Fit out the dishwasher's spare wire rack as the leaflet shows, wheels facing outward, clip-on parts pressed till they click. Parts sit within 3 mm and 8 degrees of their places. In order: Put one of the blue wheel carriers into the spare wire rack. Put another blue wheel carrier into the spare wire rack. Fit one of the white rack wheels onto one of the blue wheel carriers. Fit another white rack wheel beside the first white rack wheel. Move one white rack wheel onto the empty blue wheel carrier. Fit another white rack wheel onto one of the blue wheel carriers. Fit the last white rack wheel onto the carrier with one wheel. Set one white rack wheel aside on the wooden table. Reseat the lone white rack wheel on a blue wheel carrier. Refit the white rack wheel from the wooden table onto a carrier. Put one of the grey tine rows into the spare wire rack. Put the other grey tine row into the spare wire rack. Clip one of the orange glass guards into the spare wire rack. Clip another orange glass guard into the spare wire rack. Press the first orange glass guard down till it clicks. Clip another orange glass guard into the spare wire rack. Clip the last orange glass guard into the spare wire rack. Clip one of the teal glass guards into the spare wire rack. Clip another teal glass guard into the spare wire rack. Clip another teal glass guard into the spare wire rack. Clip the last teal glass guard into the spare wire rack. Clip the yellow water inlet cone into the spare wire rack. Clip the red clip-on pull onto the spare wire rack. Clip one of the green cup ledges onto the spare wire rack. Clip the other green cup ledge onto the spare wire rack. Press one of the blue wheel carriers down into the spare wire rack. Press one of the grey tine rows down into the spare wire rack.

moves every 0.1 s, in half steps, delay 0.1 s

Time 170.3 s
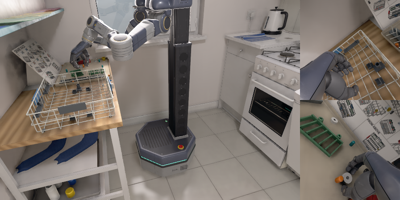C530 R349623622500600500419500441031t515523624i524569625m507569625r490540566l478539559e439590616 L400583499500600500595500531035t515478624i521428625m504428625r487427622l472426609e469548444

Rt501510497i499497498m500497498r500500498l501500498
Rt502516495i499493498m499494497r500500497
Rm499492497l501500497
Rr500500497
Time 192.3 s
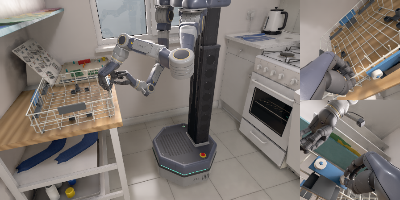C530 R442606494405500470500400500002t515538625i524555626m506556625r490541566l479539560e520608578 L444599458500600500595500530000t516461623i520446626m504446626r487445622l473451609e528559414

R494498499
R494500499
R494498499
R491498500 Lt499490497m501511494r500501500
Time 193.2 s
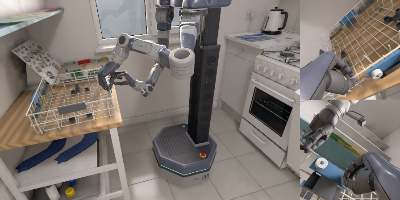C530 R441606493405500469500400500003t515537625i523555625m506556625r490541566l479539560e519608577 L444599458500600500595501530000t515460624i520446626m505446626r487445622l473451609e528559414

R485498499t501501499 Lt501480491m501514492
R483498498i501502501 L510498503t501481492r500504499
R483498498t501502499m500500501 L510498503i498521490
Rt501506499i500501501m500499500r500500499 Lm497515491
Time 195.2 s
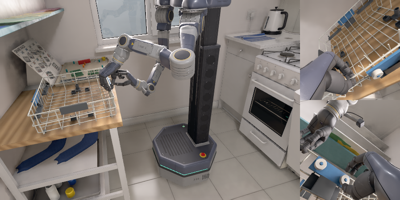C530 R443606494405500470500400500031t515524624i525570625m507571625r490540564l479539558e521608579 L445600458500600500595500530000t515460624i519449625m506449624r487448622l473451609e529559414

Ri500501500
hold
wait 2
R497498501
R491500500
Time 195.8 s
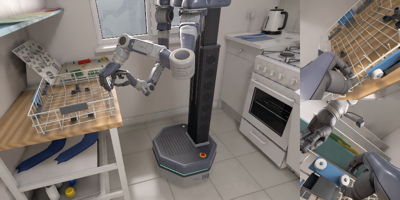C530 R443606494405500470500400500036t515521624i524572626m506572625r490540566l479539559e521608579 L445600458500600500595500530000t515460624i519449625m506449624r487448622l473451609e529559414

R487500500
R488500501
R495500502
hold
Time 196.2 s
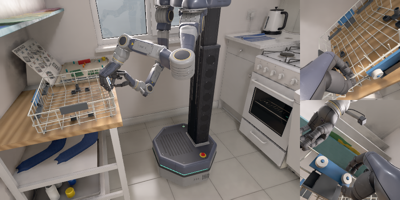C530 R440606493405500470500400500036t515521624i524572626m506572625r490540566l479539559e519608577 L445600458500600500595500530000t515460624i519449625m506449624r487448622l473451609e529559414

hold
Rt500504500i500495500m500496500
Rt500511500i500494500m500490500
Ri500494500m500495500
Rt500504500i500494500m500494500
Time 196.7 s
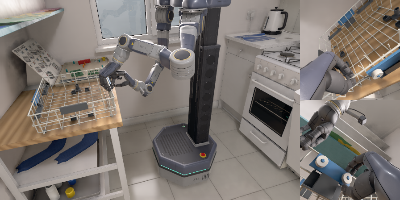C530 R440606493405500470500400500028t515525624i524568626m506568626r490540566l479539559e519608577 L445600458500600500595500530000t515460624i519449625m506449624r487448622l473451609e529559414

R501498503i500498499m500497499
Rt501507498i499496499m500494498r500500499l500500499
Rt501512496i499495498m500493497r500500497l501500497 Lt501479491m498509496r501504499
hold
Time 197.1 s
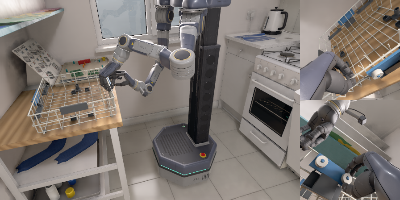C530 R440606493405500470500400500022t515528625i524565625m506565626r490540565l479539559e519608577 L445600458500600500595500530000t515460624i519449625m506449624r487448622l473451609e529559414

Rt501512497i499494499r500500497l501501497
Rr500500497l501500497 Li501516492m501506497r500504498
Rl500500498
Ri499494498r500500497l500500498
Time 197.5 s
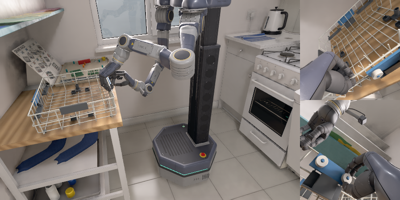C530 R440606493405500470500400500020t515530624i524565626m506565625r491540561l479539555e519608577 L445600458500600500595500530000t515460624i519449625m503450625r488448622l473451609e529559414

hold
Rr500501497l500501498
R505498503
R509498504
R509498504r499501499l500501499
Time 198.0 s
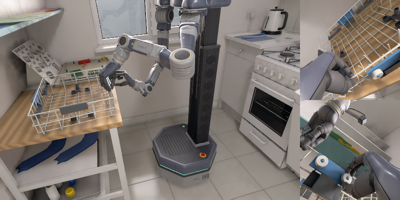C530 R440606494405500470500400500020t515529624i524565625m506565625r491541557l479540552e519608577 L445600458500600500595500530000t515460623i519449625m503450625r487448622l473451609e529559414

R509498504
hold
Rr500501499l500501499
hold
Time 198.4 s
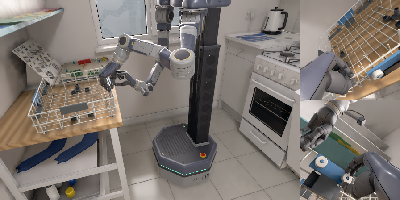C530 R442606494405500470500400500020t515529624i524565625m506565625r490542556l478542551e520608578 L445600458500600500595500530000t515460623i519449625m503450625r487448622l473451609e529559414

hold
R509498504t501513496m499493497r500501500 L500490500t500481492i501515493m501505497
R514498507 L497490501t500482493i501514494m501504497e495490497
R523498511t501514496 L497490501t500483493i501513494
R530496512i499494498m500493498 L496492500t500484494i501511495m500504498
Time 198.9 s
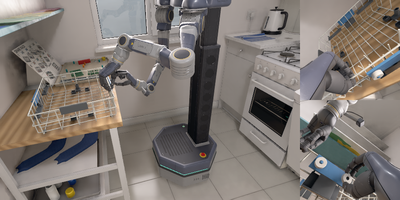C530 R444606495405500470500400500020t515530624i524565625m506564625r490543556l478542551e520608579 L444600458500600500595500530000t515461624i520450625m504450625r487449622l473451609e528559414

R532496513 Li500510496
R528498511 Li501510496m500503499r501502499
R516500508 Li500508496m501502499
hold
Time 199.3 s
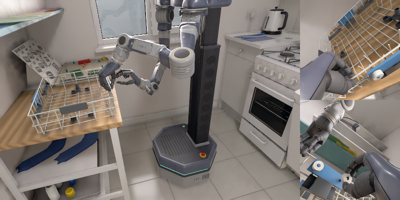C530 R450606497405500470500400499019t515530624i524564625m506564625r490543556l478542551e523608582 L444600458500600500595500530000t514462624i520451625m504450625r488449621l473451609e528558414

R501498503
Li499507497
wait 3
Lt501484494
hold
hold
L499498502t502477490i500510495m500504498
L501500503t503476489i500511495
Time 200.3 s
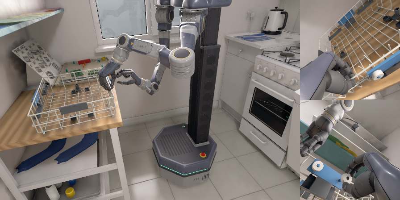C530 R450606497405500470500400500019t515530624i524564625m506564625r490543556l478542551e523608583 L444600458500600500595500530000t515462624i520450624m504450625r488449621l473451609e528558414

Rt500513496 L501500503t503475489i499512495m500505498r500503499
L501500503i498510496m500504498
Li499511495
Li500513494r501504498
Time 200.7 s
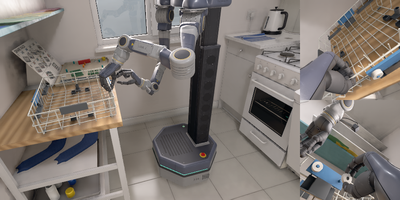C530 R450606497405500470500400500019t515530624i524564625m506564625r490543556l478542551e523608583 L445601458500600500595500530000t515459623i520451624m504452624r487449621l473451609e528559414

hold
Lt502478490i498509496m501505497
R499500502 Lr500502499l500502499
R492498503
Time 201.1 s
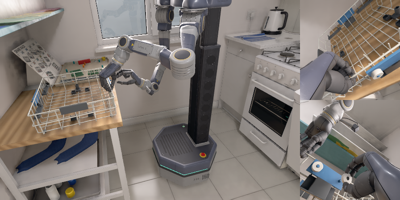C530 R450606497405500470500400500019t515530624i524564625m506564625r490543556l478542551e523608583 L445601458500600500595500530000t516459623i522452624m505453623r488450621l473451609e528559414

R484498501 Lm500504498
R481498498
R480498495 Ll501501500
R482498496
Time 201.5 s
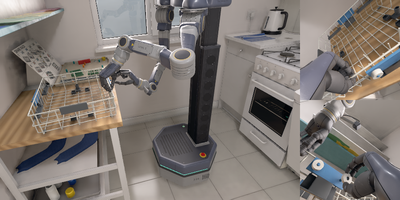C530 R446606496405500470500400500019t515530624i524564625m506564625r490543556l478542551e522608581 L445601458500600500595500530000t516459623i522452624m505453624r487450621l473452609e528559414

R486498498
R491498500
hold
hold
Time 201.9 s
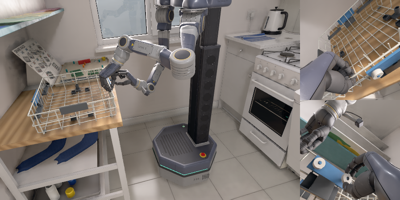C530 R443606495405500470500400500019t515530624i524564625m506564625r490543556l478542551e521608579 L445601458500600500595500530000t516459623i522452624m505453624r487450621l473452609e528559414

hold
R499500502
R496500500
R492498498 Ll501501499
R490498497t501515496i499494499m500492497
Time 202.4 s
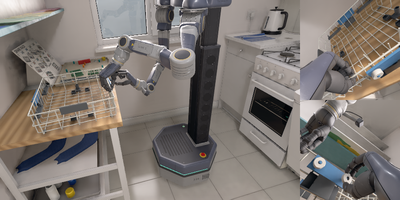C530 R443606495405500470500400500020t514530624i524564625m506565625r490543556l478542551e521608579 L445601458500600500595500530000t516459623i522451624m505453624r487450621l473452609e528559414

R490500497t502517495i499493498m500491496
R490500497t503518494i499492498m500490496 Li498510496r501503499
R496498500t502513496i499494498m500492497 Ll501501500
R495498502t502509497i499495499
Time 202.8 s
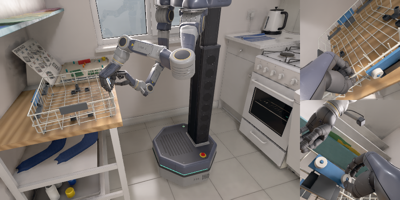C530 R441606494405500470500400500013t514535623i523562624m506563625r490543556l478542551e520608578 L444601458500600500595500530000t516458623i522451625m504453624r488450621l473452609e528559414

Rt502511497i499493499m500493498
Rt503513496i499492498m500492497 Li497511495m500505498
Rt503514496m500491497
Rt503516495i499492497m500491496 Li498512495m500505497
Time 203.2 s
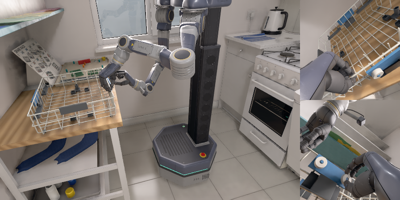C530 R441606494405500470500400500012t514534623i524562625m506562625r490543556l478542551e519608578 L444601458500600500595500530000t516458623i522450625m504453624r488450621l474452609e528559414

Li499513494m501505497
R496500500t503515495
R494500499t503513496i498493498m500492497
R492500498t503512496 Li502515493
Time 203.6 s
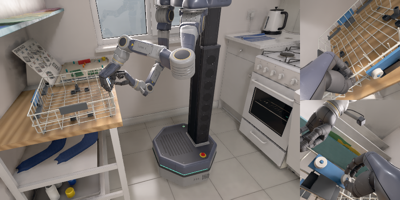C530 R441606494405500470500400500012t514535623i524561625m506562625r490543556l478542551e519608578 L444601458500600500595500530000t516458623i517451625m505453624r488450621l474452609e528559414

Rt503511496i499494498
Rt502510497m500493497
Lt501479491i499512495l499501499
Rt503512497m500492497
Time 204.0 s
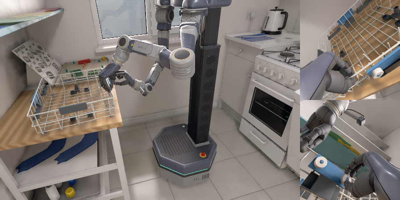C530 R440606494405500470500400500012t514535623i524562625m506562625r490543556l478542551e519608577 L444601458500600499595500530000t516458623i522451625m505453624r488450621l474452609e528559414

Rt503512496 Li497511495
R494500499i498493498
R492500498
R490500497t503511497i499494498 Li497513494l501502499
